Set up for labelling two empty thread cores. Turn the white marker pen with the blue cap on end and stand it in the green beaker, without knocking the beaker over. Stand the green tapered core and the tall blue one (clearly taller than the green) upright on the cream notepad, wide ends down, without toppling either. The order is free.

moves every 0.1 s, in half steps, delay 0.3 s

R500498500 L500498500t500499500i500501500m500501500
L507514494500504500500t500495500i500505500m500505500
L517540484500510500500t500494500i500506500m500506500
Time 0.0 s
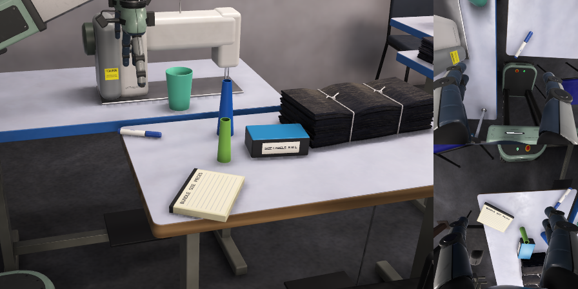C526 R456607559500600500469500595126t500425646i512574647m488574647e433556553 L433619658500600499529499404126t500575645i512426647m488426647e412565649

L527564475500516500500t500488500i500512500m500512500
L534574469500520500500t500489500i500511500m500511500
L537580466500522500500t500491500i500511500m500511500
L540586463500524500500t500494500i500511500m500511500
L546596460500526500500t500495500i500511500m500511500
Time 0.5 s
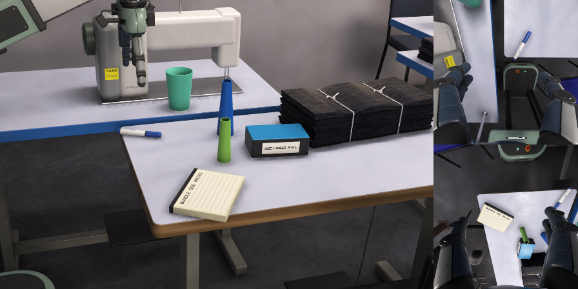C526 R456607559500600500469500595126t500425646i512574647m488574647e433556553 L436626655500600499524499403113t500566646i512436647m488436647e413569647

L553608454500530498500t500495500i500511500m500511500
L557618449500532498500t500493500i500511500m500511500
L559622446500536498500t500492500i500511500m500511500
L555620449500534500500t500491500i500512500m500512500
L549616457500528500500t500491500i500510500m500510500
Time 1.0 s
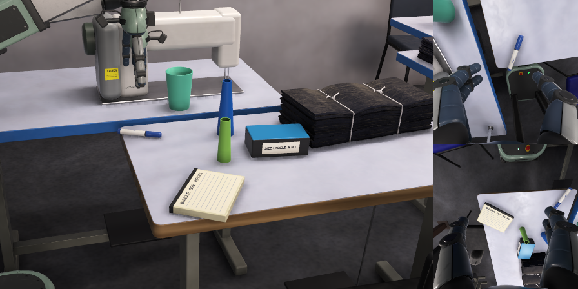C526 R456607559500600500469500595126t500425646i512574647m488574647e433556553 L446646647499600499505499400086t500555646i512452647m488452647e421584641

L535592469500520498500t500491500i500505500m500505500
L518554483500510498500t500492500i500503500m500503500
Lt500491500
Lt500498499i500504499m500504499
L500500500t500491498i500510498m500510498
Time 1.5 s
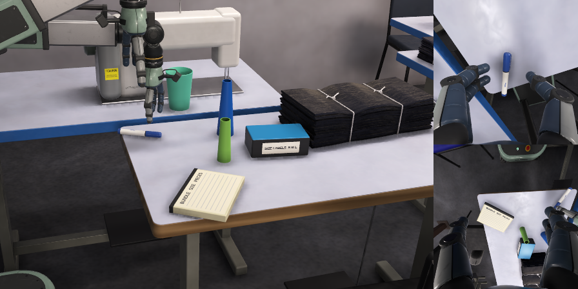C526 R456607559500600500469500595126t500425646i512574647m488574647e433556553 L456669638499600499485499401060t500543646i512465647m488465647e432605634

Lt500496499i500503499m500503499
L500504500t500495500i500502500m500502500
L500524498t500500501i500499501m500499501
L498546499t500497500i500502500m500502500
L496560499t500496501i500501501m500501501
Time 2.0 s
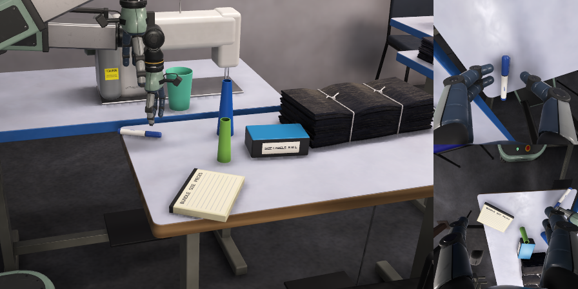C526 R456607559500600500469500595126t500425646i512574647m488574647e433556553 L456671638500600499484499401045t500533645i512472646m488472646e432607633

L496558501t500497500i500502500m500502500
L496548501t500495500i500503500m500503500
L498536500t500497500i500502500m500502500
L500522500t500494498i500505499m500505499
Lt500498500i500501500m500501500
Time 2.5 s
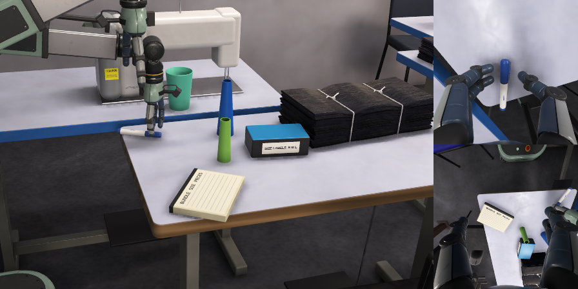C526 R456607559500600500469500595126t500425646i512574647m488574647e433556553 L456680637499600499484499401040t500530646i512472646m488472646e432614633

Lt500495499i500504499m500504499
Lt500499500i500501500m500501500
Lt500496499i500503500m500503500
Lt500493498i500505499m500505499
Li500506499m500505499
Lt500494499i500505499m500505499
Lt500496500i500504500m500504500
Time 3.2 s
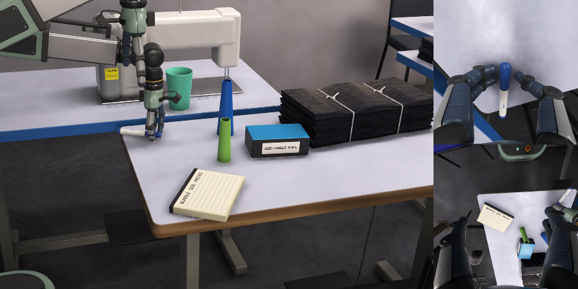C526 R456607559500600500469500595126t500425646i512574647m488574647e433556553 L456684638500600499484499401029t500523644i512477646m488477646e432618633

Lt500505503i500502502m500502502
Lt500504502i500498501m500498501
Lt500499500i500499500m500499500
Lt500492498i500505499m500505499
Lt500491497i500506498m500506498
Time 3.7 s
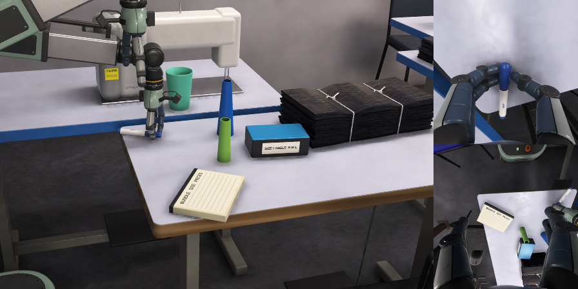C526 R456607559500600500469500595126t500425646i512574647m488574647e433556553 L456684637500600499484499401018t500517644i512482646m488482646e432618633

hold
Lt500494498i500505498m500506498
Li500505499m500505499
hold
hold
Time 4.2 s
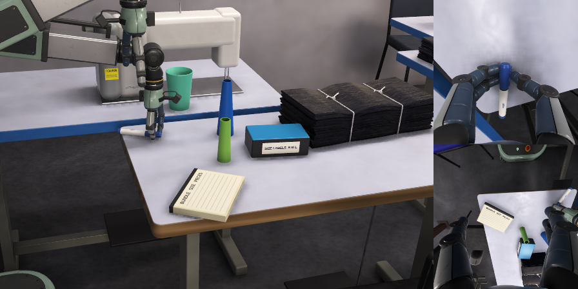C526 R456607559500600500469500595126t500425646i512574647m488574647e433556553 L456684638500600499484499401016t500516644i512483646m488483646e432618633

hold
L499494502
L500468508501500496500
L502436518501498489500
L510402541502492475500
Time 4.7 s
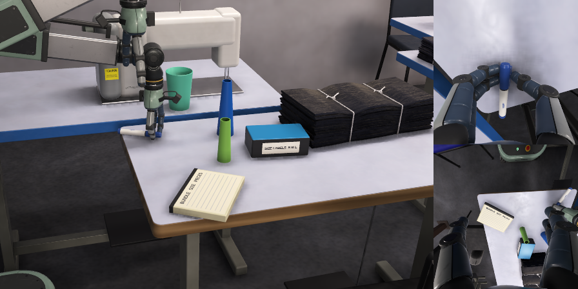C526 R456607559500600500469500595126t500425646i512574647m488574647e433556553 L456684637500600499484499401016t500516644i512483646m488483646e432618633

L517378562501488463500
L523368583502484450500
L525366595503482444500
L527372602502480442500
L530376604502480440500
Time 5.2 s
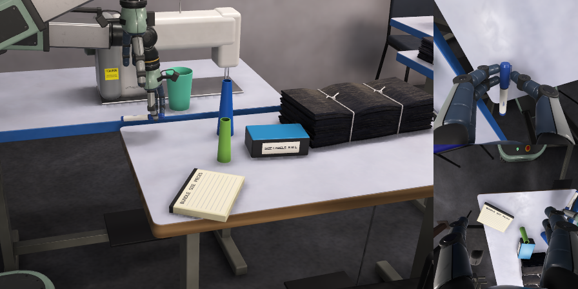C526 R456607559500600500469500595126t500425646i512574647m488574647e433556553 L458668645514599500488502401016t500516644i512483646m488483646e426608637

L531382608503482437500
L529388610503480435500
L526392613505480435500
L524396616504476433500
L529408618507474428500
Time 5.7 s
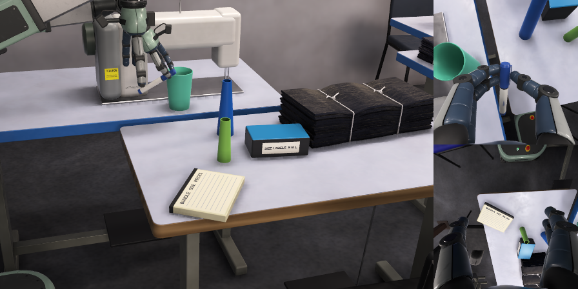C526 R456607559500600500469500595126t500425646i512574647m488574647e433556553 L466642666553584506503505400016t500516644i512483646m488483646e411592650

L534428619510470425500
L535468607512470431500
L528502588511472444500
L516518556507478463500
hold
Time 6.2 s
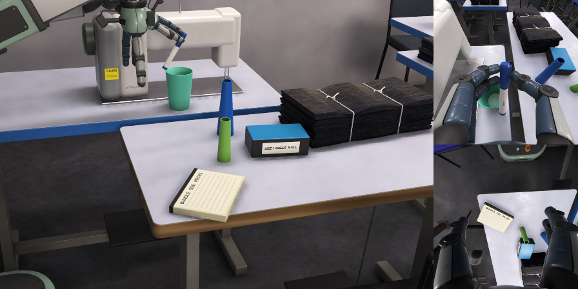C526 R456607559500600500469500595126t500425646i512574647m488574647e433556553 L474622690585549521523502403016t500516644i512483646m488483646e400592663

L502506508
hold
hold
Lt500494498i500506498m500506498
hold
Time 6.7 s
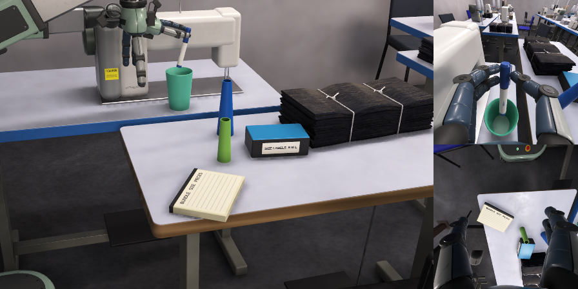C526 R456607559500600500469500595126t500425646i512574647m488574647e433556553 L476623700590529533534500406016t500516644i512483646m488483646e400604666

L500498498
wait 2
L496530499
L492562500
L489592499
L491602498
L493600496
L493590496
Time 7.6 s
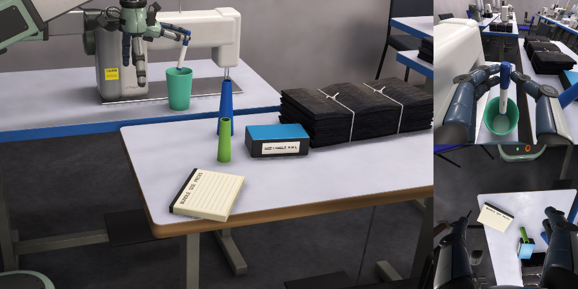C526 R456607559500600500469500595126t500425646i512574647m488574647e433556553 L476627700590529533534500406015t500516644i512484646m488484646e400607666

L493572498
L494552499
L496530501
hold
hold
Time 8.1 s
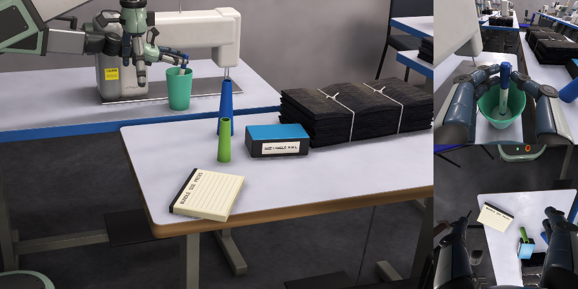C526 R456607559500600500469500595126t500425646i512574647m488574647e433556553 L475647699590529533534500406015t500516644i512484646m488484646e399623665

hold
hold
Lt500497499i500503499m500503499
Lt500501500i500501500m500501500
Lt500502500i500498500m500498500
Lt500504500i500495500m500495500
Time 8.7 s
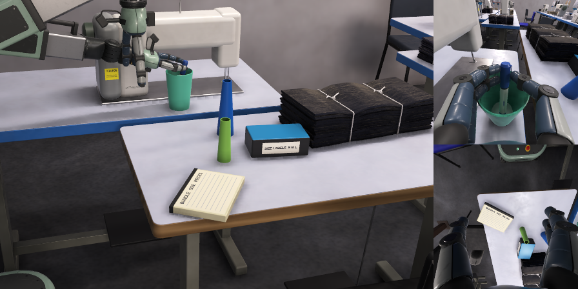C526 R456607559500600500469500595126t500425646i512574647m488574647e433556553 L474651700590529533534500406015t500516644i512484646m488484646e399626666

Lt500507500i500492500m500492500
L500492498500502500500t500507500
L503466487500506500500
L509438471501514498500t500505500i500495500m500495500
L521432435503528495500
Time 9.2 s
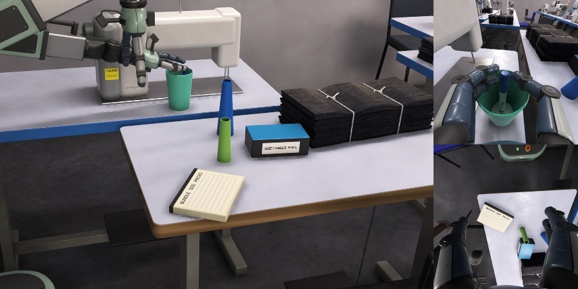C526 R456607559500600500469500595126t500425646i512574647m488574647e433556553 L474651700590529533534500406024t500521645i512480646m488480646e399626666

L535446399504544493500t500507501i500493500m500493500
L545472374506554492500t500509500i500492500m500492500
L550494362504558491500t500507500m500494500
L550520362501560489500t500510500i500490500m500490500
L552540368497560486500t500505500i500494500m500494500
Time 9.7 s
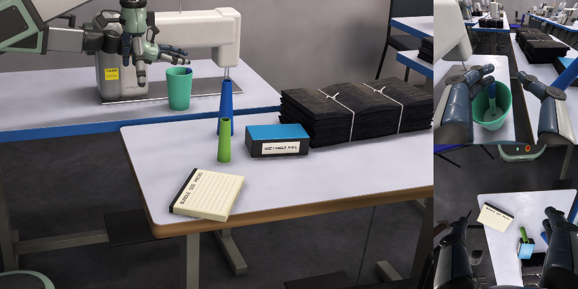C526 R456607559500600500469500595126t500425646i512574647m488574647e433556553 L477642690594527521521501402039t500529645i512472646m488472646e398619664

L556554383494554485500t500506500i500493500m500493500
L557556406492546483500
L542542438495532489500
L521522470i500499500
hold
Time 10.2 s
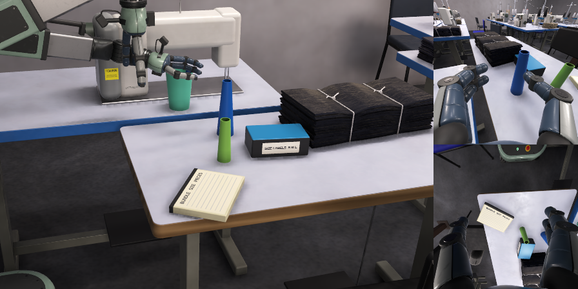C526 R456607559500600500469500595126t500425646i512574647m488574647e433556553 L488645662596520482481502402061t500540645i512461646m488462646e407626661

hold
L500500500
hold
hold
hold
hold
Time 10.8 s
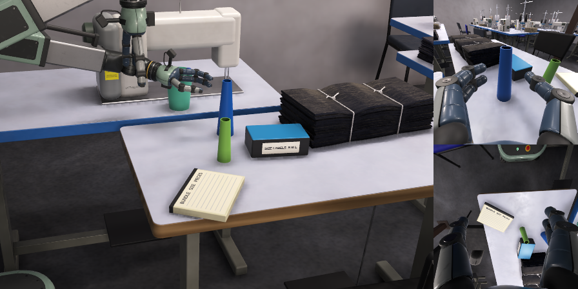C526 R456607559500600500469500595126t500425646i512574647m488574647e433556553 L493650653594514468467501405065t500542645i512459646m488459646e414634662

hold
L529502491t500498500i500502500m500502500
L557506480t500494500i500504500m500504500
L578512473t500495500i500505500m500505500
L576514475t500498500i500502500m500502500
L563512478t500494500i500505500m500505500
L545508483t500490500i500510500m500510500
L526504487t500489500i500512500m500512500
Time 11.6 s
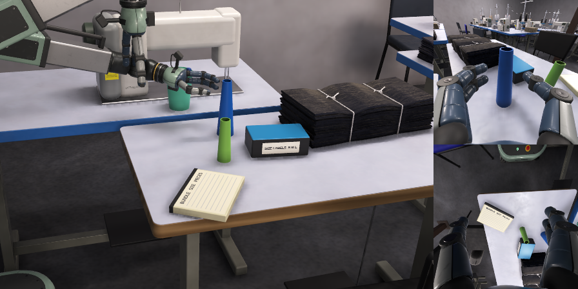C526 R456607559500600500469500595126t500425646i512574647m488574647e433556553 L500652651594515468467501406059t500538645i512462646m488462646e421635660

Lt500498500i500502500m500502500
Lt500494499i500505499m500505499
L500500500498500500500t500496500i500505500m500505500
Li500504500m500504500
Lt500497501i500504501m500504501
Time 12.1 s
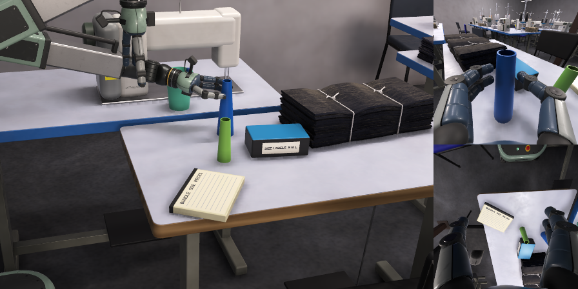C526 R456607559500600500469500595126t500425646i512574647m488574647e433556553 L509654648594515468467501405039t500528645i512472646m488472646e429637658

Lt500496500i500504500m500499500
L500498500t500501500i500504500
Li500505500
Lt500496499i500502499m500504499
Lt500490498i500504499m500507499
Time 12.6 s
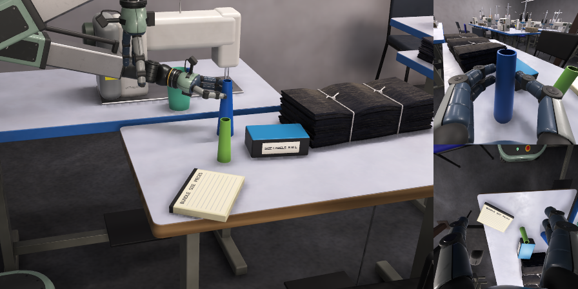C526 R456607559500600500469500595126t500425646i512574647m488574647e433556553 L509654648594514468467500405031t500524646i512477647m488474647e429637658

Lt500486496i500506498m500510498
Li500507498
Li500508498
L495484495m500509498
L488460486500504500500
L470442460500512500500
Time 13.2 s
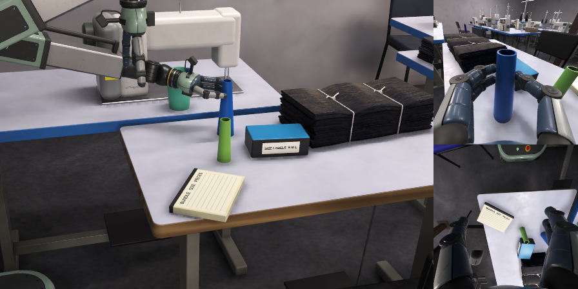C526 R456607559500600500469500595126t500425646i512574647m488574647e433556553 L509654648594515468467500405028t500522645i512478646m488476646e429637658

L445438429500522500500
L429454396500530500500
L426472374500534498500
L432490360500538498500
L439498354500538500500
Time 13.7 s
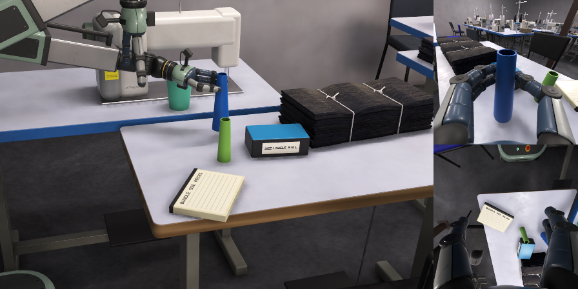C526 R456607559500600500469500595126t500425646i512574647m488574647e433556553 L503646640591515461461500408028t500522645i512478646m488476646e426631656

L450498348500540500500
L462496347500540500500
L478494345500540500500
L491496346500540500500
L503498347500540500500
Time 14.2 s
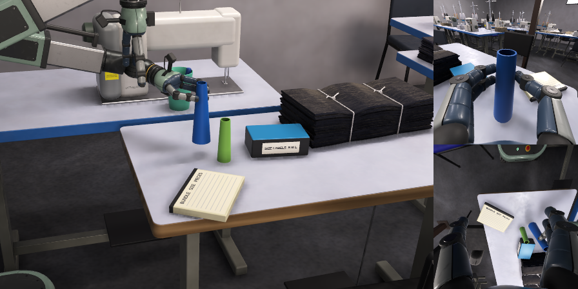C526 R456607559500600500469500595126t500425646i512574647m488574647e433556553 L490643610578514439438500421028t500522645i512478646m488476646e419628642

L513498351500538500500
L523496350500538500500
L532492348500538500500
L537494351500536500500
L538500361500534500500
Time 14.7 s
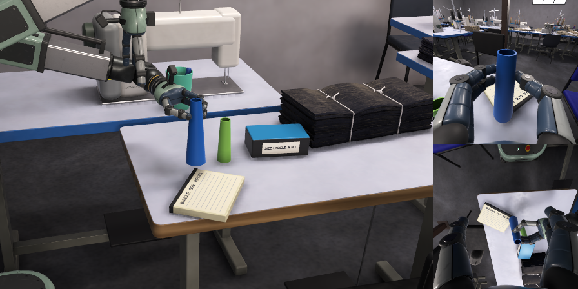C526 R456607559500600500469500595126t500425646i512574647m488574647e433556553 L489643578558514420419500441028t500522645i512478646m488476646e427628626

L531512383500528500500
L522526414500520500500
L513534445500512500500
L505534472
L503524487
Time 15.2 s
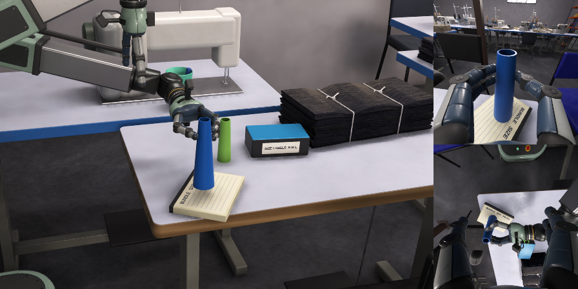C526 R456607559500600500469500595126t500425646i512574647m488574647e433556553 L495644549537515408407500462028t500522645i512478646m488476646e446629607

hold
hold
hold
L498500500
hold
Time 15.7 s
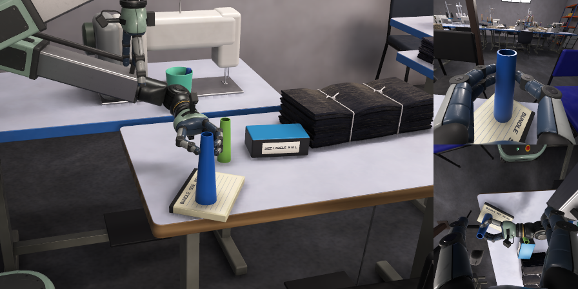C526 R456607559500600500469500595126t500425646i512574647m488574647e433556553 L496649543534514407406500466028t500522645i512478646m488476646e451634602

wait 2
L499500502t500495499i500504499m500505499
Lt500501500i500501500m500501500
Lt500502500i500498500m500498500
L499500502t500504500i500496500m500496500
Lt500510500i500488500m500489500
L496498507t500514500i500486500m500487500
L485498532500492500500t500511500m500491500
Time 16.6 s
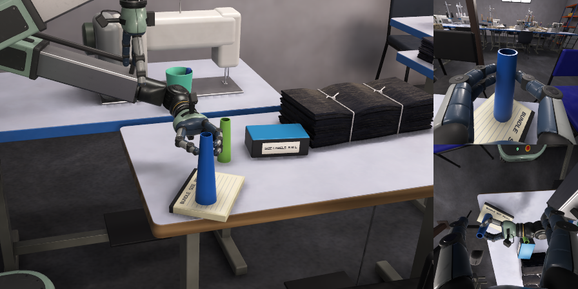C526 R456607559500600500469500595126t500425646i512574647m488574647e433556553 L496650544534515407406500466031t500524645i512477647m488475647e451634602

L474500568502484501500t500504500i500496500m500498500
L464506606502472501500t500502500i500497500m500499500
L463512633505464503500t500502500i500498500m500498500
L466514644505458503500
L471514649505456503500t500503500i500497500m500497500
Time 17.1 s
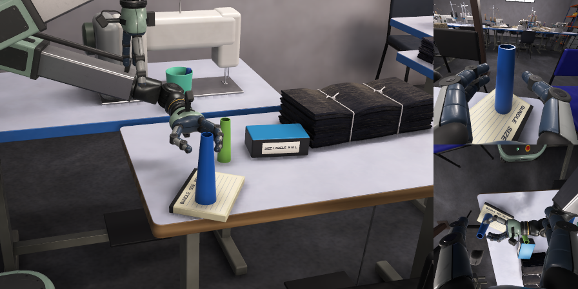C526 R456607559500600500469500595126t500425646i512574647m488574647e433556553 L494650550538515409408500461056t500537646i512464647m488464647e447634605

L479514656505454503500
L486518660505454503500t500503500i500497500m500497500
L496522660505454505500
L503526654505456505500
L517530634505460505500
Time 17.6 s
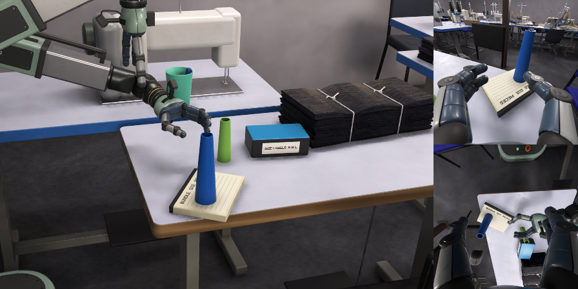C526 R456607559500600500469500595126t500425646i512574647m488574647e433556553 L488653581563519425424500435062t500540646i512461647m488461647e427634622

L525530611505466505500
L524522570503478503500
L513512538
hold
hold
